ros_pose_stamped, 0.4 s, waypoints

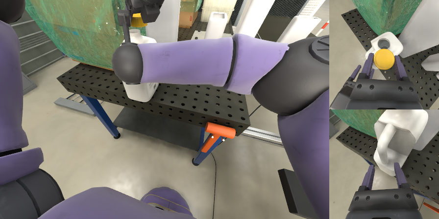R 406 229 187, 69 52 -50, 61 -80 0, 45. L 472 212 302, 52 60 -61, 75 -66 0, 46. Camera 127 26 378, 60 20 -77, 31 -95 0
right_pose: {position: {x: 0.4056, y: 0.2293, z: 0.1875}, orientation: {x: -0.821, y: -0.278, z: -0.473, w: 0.158}}
right_gripper: {position: 0.0455}
left_pose: {position: {x: 0.4718, y: 0.2118, z: 0.3021}, orientation: {x: -0.818, y: -0.371, z: -0.399, w: 0.184}}
left_gripper: {position: 0.0463}

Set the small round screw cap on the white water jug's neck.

right_pose: {position: {x: 0.4498, y: 0.2619, z: 0.1557}, orientation: {x: -0.821, y: -0.278, z: -0.473, w: 0.158}}
left_pose: {position: {x: 0.4715, y: 0.2124, z: 0.3023}, orientation: {x: -0.818, y: -0.370, z: -0.400, w: 0.183}}
left_gripper: {position: 0.0369}
